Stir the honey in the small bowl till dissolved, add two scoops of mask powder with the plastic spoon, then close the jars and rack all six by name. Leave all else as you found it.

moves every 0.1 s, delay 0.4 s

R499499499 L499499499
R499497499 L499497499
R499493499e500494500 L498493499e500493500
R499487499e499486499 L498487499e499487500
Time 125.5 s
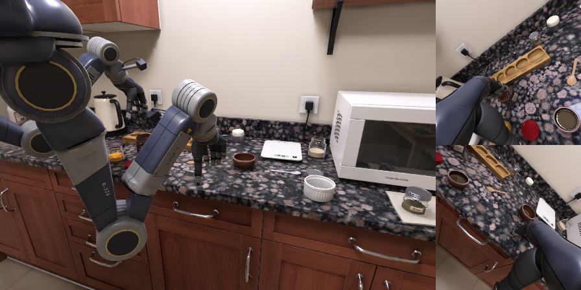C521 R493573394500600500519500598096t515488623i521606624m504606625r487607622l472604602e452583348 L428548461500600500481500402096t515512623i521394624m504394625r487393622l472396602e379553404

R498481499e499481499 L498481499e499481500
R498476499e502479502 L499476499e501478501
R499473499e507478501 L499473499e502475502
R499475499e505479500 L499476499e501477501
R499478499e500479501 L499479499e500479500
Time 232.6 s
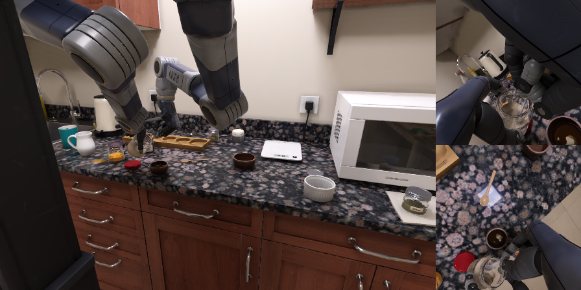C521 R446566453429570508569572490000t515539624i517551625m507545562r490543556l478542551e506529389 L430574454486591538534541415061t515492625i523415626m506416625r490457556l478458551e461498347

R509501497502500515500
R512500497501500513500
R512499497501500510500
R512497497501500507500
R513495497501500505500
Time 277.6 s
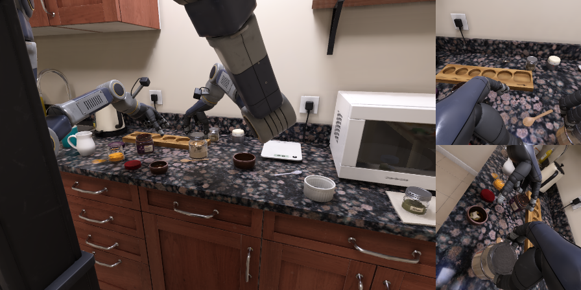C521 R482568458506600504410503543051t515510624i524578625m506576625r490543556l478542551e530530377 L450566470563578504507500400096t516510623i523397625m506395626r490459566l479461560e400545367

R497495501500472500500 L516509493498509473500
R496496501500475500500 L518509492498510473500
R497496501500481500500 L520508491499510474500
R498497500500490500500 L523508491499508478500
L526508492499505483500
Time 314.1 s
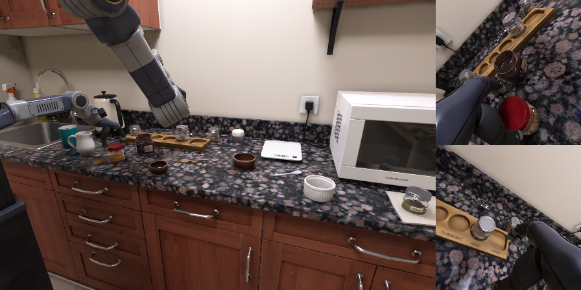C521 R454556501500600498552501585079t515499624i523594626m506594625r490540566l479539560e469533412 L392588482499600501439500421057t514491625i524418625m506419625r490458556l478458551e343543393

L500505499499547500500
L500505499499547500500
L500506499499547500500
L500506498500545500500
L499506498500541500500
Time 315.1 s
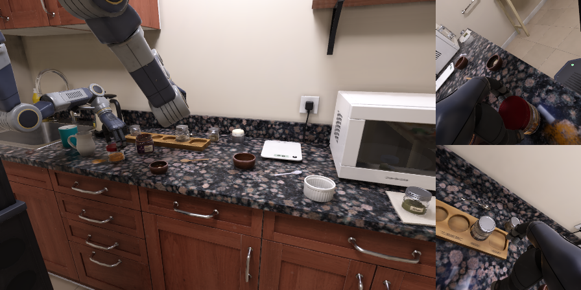C521 R454556501501600498552501585079t515499624i523594626m506594625r490540566l479539560e469533412 L393588482501600501424501565057t516491625i524418625m506419625r490458556l478458551e346543433

hold
L499499499
L499491499
L501480499
L506472499
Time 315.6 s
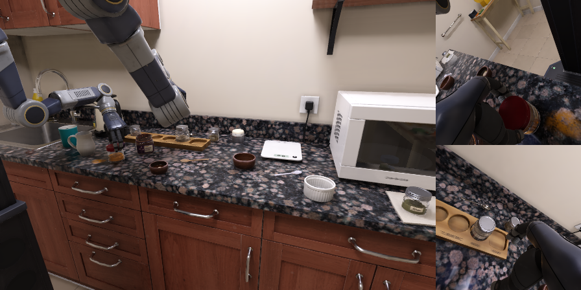C521 R454556501500600498552501585079t515499624i523594626m506594625r490540566l479539560e469533412 L393588482501600500435501576057t516491625i524418625m506419625r490458556l478458551e347542437

L517473498
L527477497
L526484498
L519490499
L509495499
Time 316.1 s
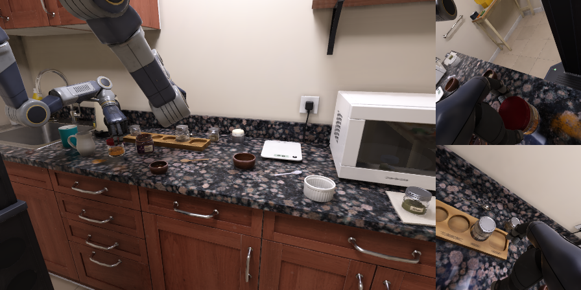C521 R454556502501600498552501585079t515499624i523594626m506594625r490540566l479539560e469533412 L396578482501600500435501576057t515491625i524418625m506419625r490458556l478458551e348541439

R499499499
L499499499
hold
hold
hold
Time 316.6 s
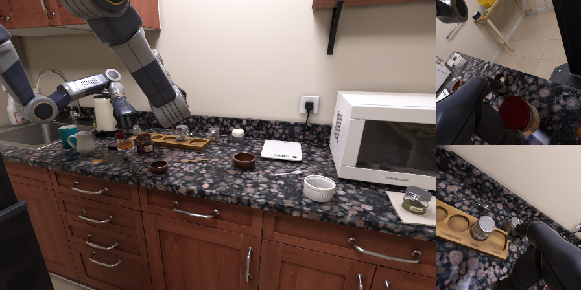C521 R454556502500600498552501585079t515499624i523594626m506594625r490540566l479539560e469533412 L405573482501600500435500576057t515491625i524418625m506419625r490458556l478458551e351540443

hold
B500499500
B500497500
B500496500
B500496500
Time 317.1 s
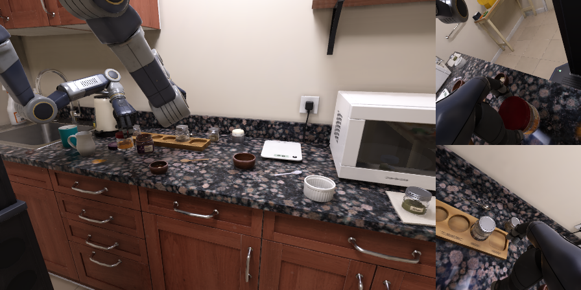C521 R454556502500600498552501585079t515499624i523594626m506594625r490540566l479539560e469533412 L405573482501600500435501576057t515491625i524418625m506419625r490458556l478458551e351539443

B500495500
B500494500
B500493500
B500492500
B500491500
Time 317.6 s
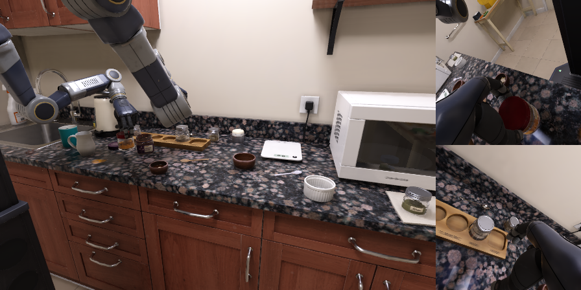C521 R456556501501600498552501585079t515499624i523594626m506594625r490540566l479539560e471533411 L407573481501600500435501576057t515491625i524418625m506419625r490458556l478458551e353540442

B500491500
B500491500
B500490500
B500489500
B500489500
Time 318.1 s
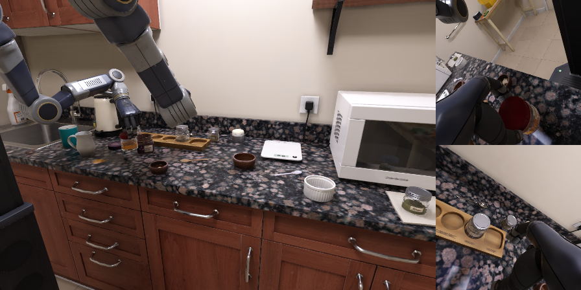C521 R460556499501600498552501585079t515499624i523594626m506594625r490540566l479539560e475533409 L411573480501600500435501576057t515491625i524418625m506419625r490458556l478458551e357540440

B500490500
B500490500
B500489501
B500489501
B500490500
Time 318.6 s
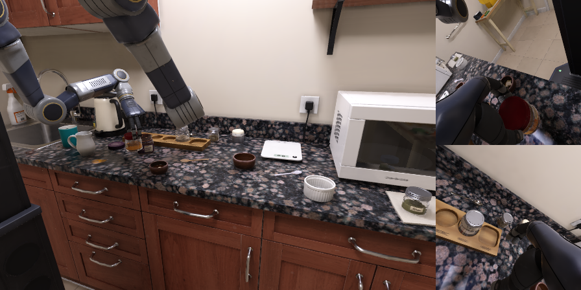C521 R465556497500600498552501585079t515499624i523594626m506594625r490540566l479539560e480533408 L416573478501600500435501576057t515491625i524418625m506419625r490458556l478458551e362540438

B500490500
B500490500
B500491500
B500492500
B500493500
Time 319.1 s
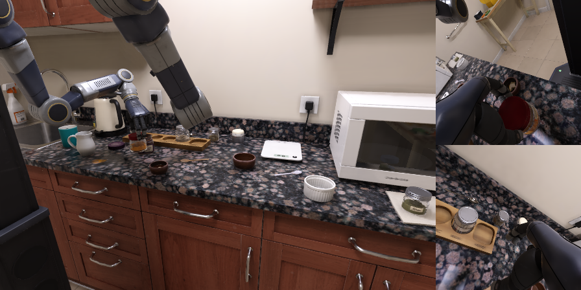C521 R470556496500600498552501585079t515499624i523594626m506594625r490540566l479539560e485533406 L421573476501600500435501576057t515491625i524418625m506419625r490458556l478458551e368540436

B500493500
B500494500
B500495500
B500496500
B500496500
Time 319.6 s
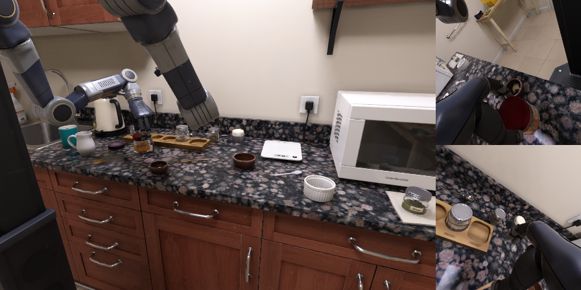C521 R475556494500600498552501585079t515499624i523594626m506594625r490540566l479539560e490533404 L425573475501600500435501576057t515491625i524418625m506419625r490458556l478458551e372540435

hold
B500498500
B500497500
B500489500
B500475500
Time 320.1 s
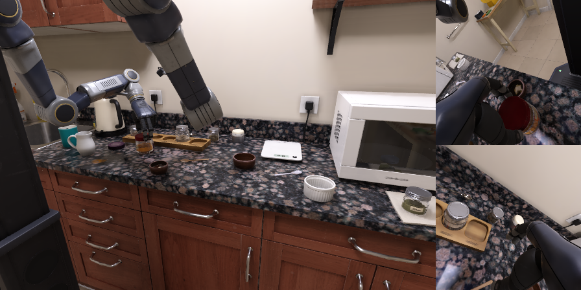C521 R477556493500600498552501585079t515499624i523594626m506594625r490540566l479539560e492533403 L428573474501600500435501576057t515491625i524418625m506419625r490458556l478458551e374540434

B499461501
B499453501
B500451500
B500456500
B500467500
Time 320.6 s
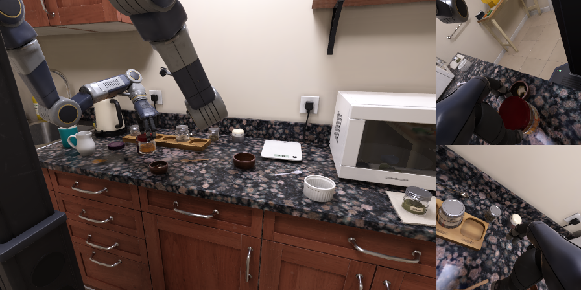C521 R484556491501600498552501586079t515499624i523594626m506594625r490540566l479539560e501533400 L435574471502600500435501576057t515491625i524418625m506419625r490458556l478458551e383539431

B500483500
hold
hold
hold
hold
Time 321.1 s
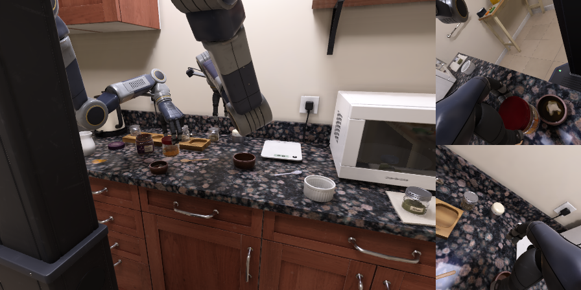C521 R507556482500600499552501585079t515499624i523594626m506594625r490540566l479539560e520533394 L458573463500600500435500576057t515491625i524418625m506419625r490458556l478458551e402540424

hold
hold
hold
hold
hold
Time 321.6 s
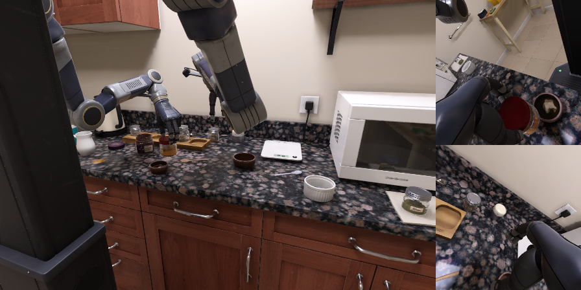C521 R504556483501600498552501585079t515499624i523594626m506594625r490540566l479539560e519533393 L455574464501600500435501576057t515491625i524418625m506419625r490458556l478458551e401540424

hold
hold
hold
Rt500495500i500505500m500506500
Rt500492500i500506500m500508500
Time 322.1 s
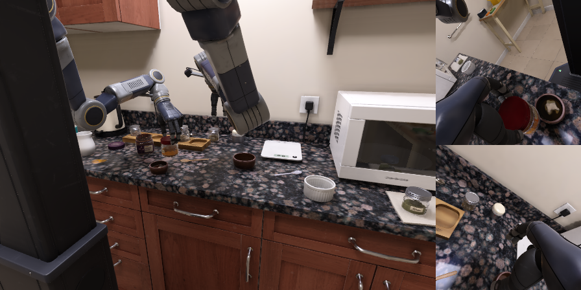C521 R504556483501600498552501585079t515499624i523594626m506594625r490540566l479539560e520533393 L455574464501600500435501576057t515491625i524418625m506419625r490458556l478458551e402540424

Ri500506500
hold
L500499499500498500500
L503498500500490500500
L506497502500482500500
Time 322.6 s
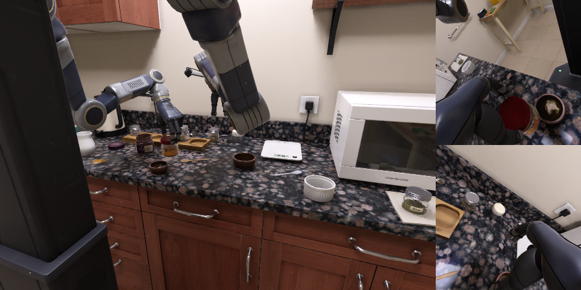C521 R504556483500600498552501585094t515492624i523601625m506601625r490540566l479539560e520533393 L455573464501600500435501576057t515491625i524418625m506419625r490458556l478458551e402540424

L508496503500476500500
L508496504500472500500
L508496504501471500500
L508496504501471500500
L507497503500470500500
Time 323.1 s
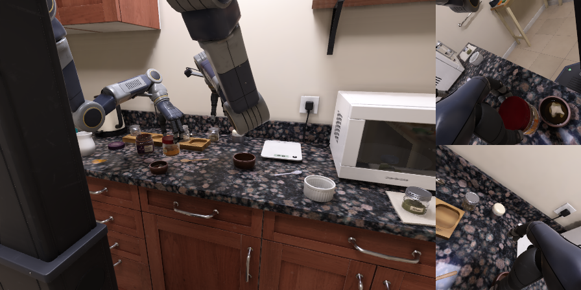C521 R504556483500600498552501585095t515492624i523602626m506601625r490540566l479539560e520533393 L458573465501600500419501558057t515491625i524418625m506419625r490458556l478458551e401541420

L507496503500470499500
L508496503501471500500
R500500498501500502500 L508496503501471500500
R499504494505499509500 L509496503500471500500
R499509490509499517500 L508497503500471500500
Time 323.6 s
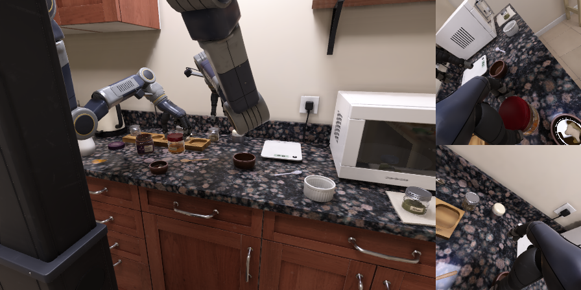C521 R504556483500600498552501585095t515492624i523602626m506601625r490540566l479539560e520533393 L462571468501600500400501506057t515491625i524418625m506419625r490458556l478458551e400544409

R498512488512499522500 L509497502501471500500t504462492
R497513488514498525500 L509497502501471500500
R496514487515498526500 L509496503500471499500
R496514487515498527500 L509496503500471499500
R495515488514499527500 L509496503500470500500
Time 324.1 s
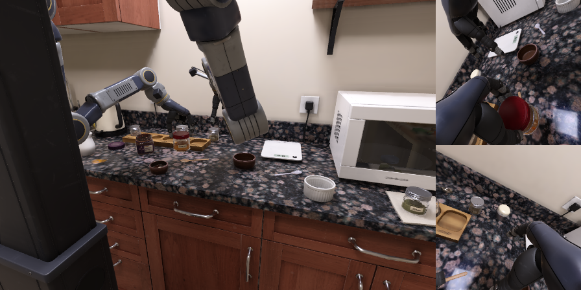C521 R503559481478597509550503586095t515491624i523602626m506601625r490540566l479539560e517539381 L467570470500600501412500453057t515491625i524418625m506419625r490458556l478458551e398545402

R494515488514499526500 L509495504500470500500
R494516488514498526500 L508495504500470500500
R494517489515498527500 L508496503500471500500
R494517489515498527500 L508497503500471500500
R492516490514499526500 L509496504500470500500
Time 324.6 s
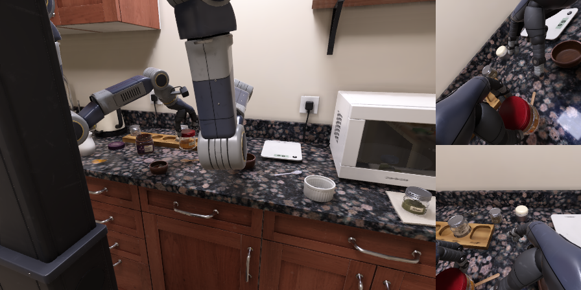C521 R499567475435569531546503589095t515491624i523602626m506601625r490540566l479539560e502545361 L472568472500600501450501413057t515491625i524418625m506419625r490458556l478458551e401545404

R485515494514499524500 L509495505500470500500
R479513499512499521500 L508495504500472500500
R476508506507499512500 L506496503500476500500
R474503510503500504500 L505497501500481500500
R474501510 L502498500500490500500
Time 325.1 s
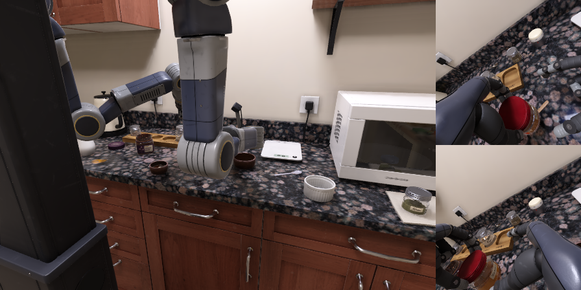C521 R494574471411521541542501591095t515491624i523602626m506601625r490540566l479539560e497546358 L477567475499600501504501400057t515491625i524418625m506419625r490458556l478458551e412542413

R479501508
R488501504
hold
R499499499
hold
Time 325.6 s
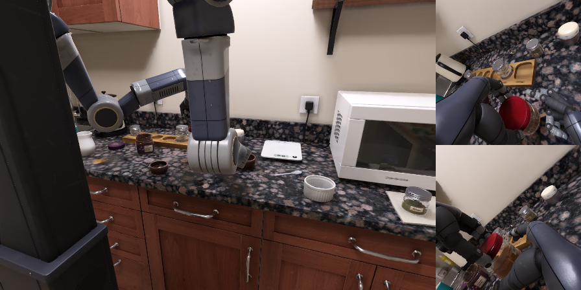C521 R481577475409509541541500591095t515491624i523602626m506601625r490540566l479539560e501546361 L479566476499600500531501405057t515491625i524418625m506419625r490458556l478458551e420538417

hold
Rt500501500m500499500
Rt500510500i500492500m500491500
Rt500513500i500489500m500488500
Rt500512500i500490499m500488500
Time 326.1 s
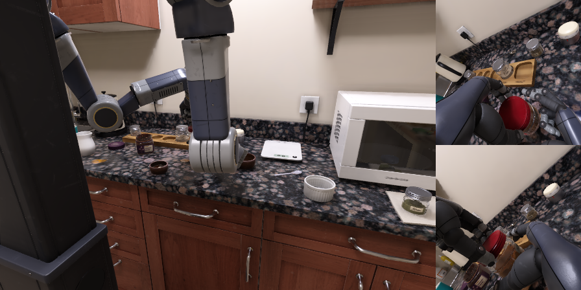C521 R480577476409509541542500591095t515491624i523602626m506601625r490540566l479539560e501546361 L479566476499600500531501405057t515491625i524418625m506419625r490458556l478458551e420538417

Rt500511500i500491499m500488500
Rt500513500i500489500m500488500
Rt500512500i500487500m500488500
Rt500499500i500488500m500501500
Rt500508500i500498500m500496499l500500499
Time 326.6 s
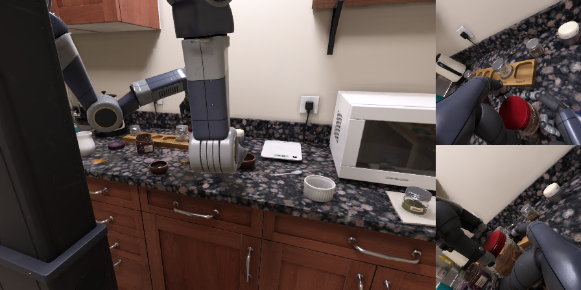C521 R480577476409509541542500591065t515507624i523588625m506586625r490540566l479539560e501546361 L479566476499600500531501405057t515491625i524418625m506419625r490458556l478458551e420538417

Rt501524497i499493499m500490497r500500498l500500498
Rt502538492i499486498m500484496r500500497l501500497
Rt502537492i499483498m500483496r500500497 L499499500500505500500
Rt502537491i499481497m500480495r500500497l501501497 L499499500500514500500t502462491
Rr500500497 L499500500500524499500
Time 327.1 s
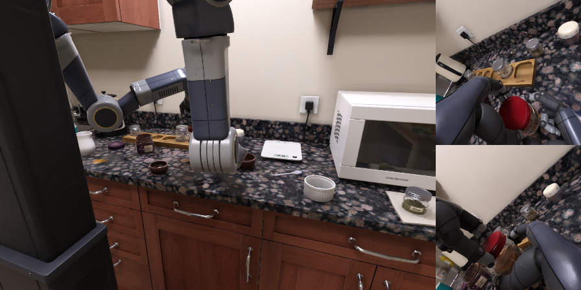C521 R480577476409509541542500591058t515510625i524582625m506583625r490540565l479539559e501546361 L479566476499600500531501405057t515491625i524418625m506419625r490458556l478458551e420538417

Rr500500497l500500498 L499500501500533499500
Rr500500497l500500498 L499500501500540499500
L500499501500544499500
Rr500501498l500501498 L501499501501546499500
L502498501501547499500
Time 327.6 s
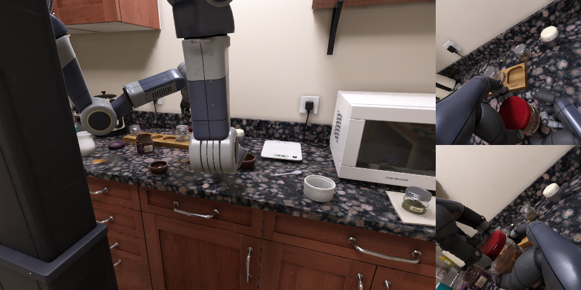C521 R481577476410509542542500591056t515511625i524582625m506583625r490540560l479540555e501546361 L479566476499600500498500400057t516491625i524418625m506420625r490458556l478458551e413541414

L502498500500547499500
Rt503537491r499501499l500501499 L502498500500547499500
L502499500500547499500
L502499499500547498500
Rr500501499l500501499 L502499499499544498500
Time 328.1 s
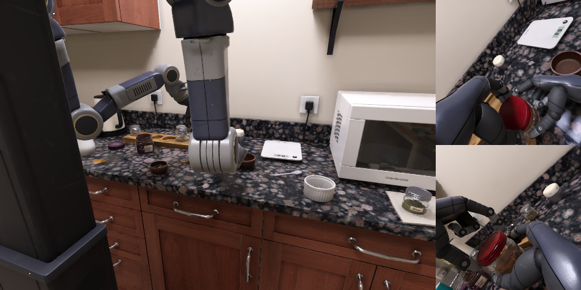C521 R480577476410509542542500591056t515511625i524582625m506583625r491541558l479540552e501546361 L480566477500600500423500436057t516491624i524418625m506420625r490458556l478458551e405543413

L501499498499540499500
L501499497499535499500t498462491
L501499497499529499500
L500499497500524499500t492462491m501515496
L499499497500519499500
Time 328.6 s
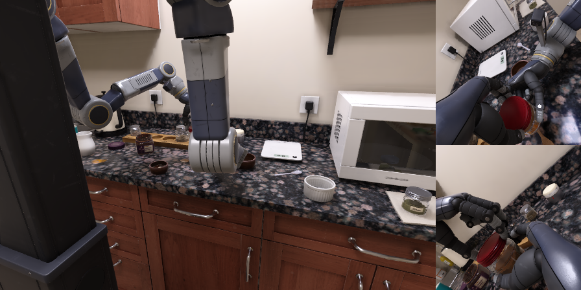C521 R481577476410509542542500591056t516511625i524582625m506583625r490542556l478542551e500546361 L481566477501600500401501513057t520491625i523418625m506421625r490458556l478458551e407537428

L499499497499513500500t490462491
Ri498483498m499482497r500501500
L499499499500502500500t491462491
hold
hold
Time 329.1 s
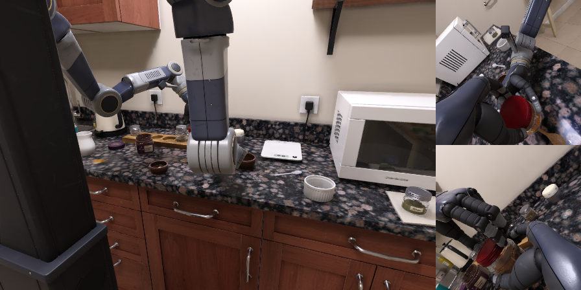C521 R480577476410509543543499590054t516511625i524580625m507581624r490542556l478542551e500546360 L481566476501600499413502549057t520491624i523417625m506420625r490458556l478458551e411531437

L499499499500505500500t491463491i500521497
L499499499500511500500
L499499499501514500500
L498500498501515501500
L497499498500512501500t490463491
